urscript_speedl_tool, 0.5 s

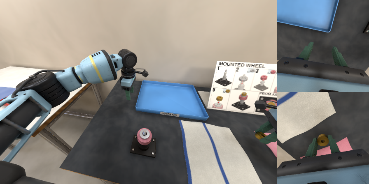R 514 381 184, 0 100 1, 46 -1 89, 33. L -48 348 413, 1 100 0, -21 0 -98, 59. Base. Camera 1316, 0 63 78, 100 0 0

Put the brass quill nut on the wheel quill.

speedl(in_tool([0.065, -0.037, -0.018, 0.00, 0.00, -0.23]), a=5) # right
rq_move(255) # right
speedl(in_tool([0.000, 0.000, 0.000, 0.00, 0.00, 0.00]), a=5) # left
rq_move(118) # left
set_base([0.000, 0.000, 0.000])
